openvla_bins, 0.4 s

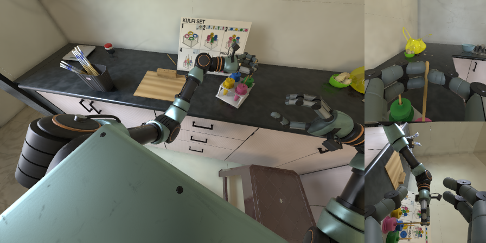R 312 -40 373, -85 -44 29, 0 -55 -84, 52, tips 0 -35 146, 12 34 147, -12 34 147. L 321 -248 523, 100 -1 0, 1 85 -53, 1, tips 0 11 130, 12 -7 131, -12 -7 131. Base. Head 32 57. Camera 544, 0 -54 -84

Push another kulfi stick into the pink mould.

128 128 128 128 128 128 107 128 128 128 128 128 128 128 128 128 128 132 135 128 128 128 1 128 128 128 128 128 128 128 128 128 128 128 128 128 128
